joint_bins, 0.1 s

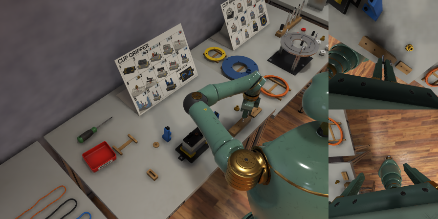R joints 141 84 -111 131 -119 130 -129, 330 -360 233, -1 0 -100, -77 -64 0, 110. L joints 95 14 -94 96 -125 103 103, 454 9 83, 0 -1 -100, 81 -59 1, 8. Torso joints 305. Base. Camera -325 598 1184, 62 -17 -76, -26 -97 0

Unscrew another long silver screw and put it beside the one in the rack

128 128 128 128 128 128 128 255 127 128 128 128 127 127 128 0 128 128 128 128
